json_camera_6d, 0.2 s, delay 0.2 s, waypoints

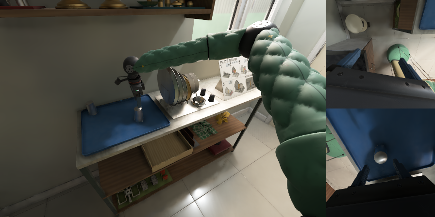R -145 -38 749, 0 79 62, -37 -57 73, 68. L -594 93 300, -1 79 62, 98 -12 17, 110. Base. Camera 571, 1 -79 -62
{"right": {"position": [-0.145, -0.038, 0.749], "rotation": [-0.928, 0.229, -0.293, -0.372, -0.571, 0.732], "gripper": 0.068}, "left": {"position": [-0.594, 0.093, 0.300], "rotation": [-0.209, -0.603, 0.770, 0.978, -0.125, 0.168], "gripper": 0.110}, "base": [0.000, 0.000, 0.000]}

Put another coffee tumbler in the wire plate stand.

{"right": {"position": [-0.147, -0.030, 0.758], "rotation": [-0.928, 0.227, -0.295, -0.372, -0.576, 0.728], "gripper": 0.068}, "left": {"position": [-0.593, 0.093, 0.299], "rotation": [-0.209, -0.604, 0.769, 0.978, -0.124, 0.168], "gripper": 0.110}, "base": [0.000, 0.000, 0.000]}
